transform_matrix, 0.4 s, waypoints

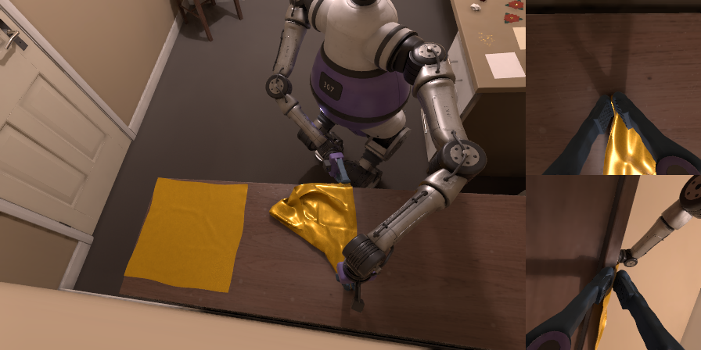R 382 307 787, 43 82 38, -28 -27 92, 1. L 608 552 822, 15 9 -98, 85 -52 8, 1. Camera 754 577 1688, -17 -47 -87, -79 60 -17
right matrix: -0.860 -0.281 0.425 0.382 0.497 -0.274 0.823 0.307 -0.114 0.920 0.376 0.787; gripper: 0.001
left matrix: 0.504 0.851 0.146 0.608 0.850 -0.519 0.094 0.552 0.156 0.077 -0.985 0.822; gripper: 0.001

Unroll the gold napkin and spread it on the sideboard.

right matrix: -0.860 -0.280 0.426 0.382 0.497 -0.274 0.823 0.306 -0.114 0.920 0.375 0.789; gripper: 0.000
left matrix: 0.504 0.851 0.146 0.608 0.849 -0.519 0.094 0.552 0.156 0.077 -0.985 0.822; gripper: 0.000
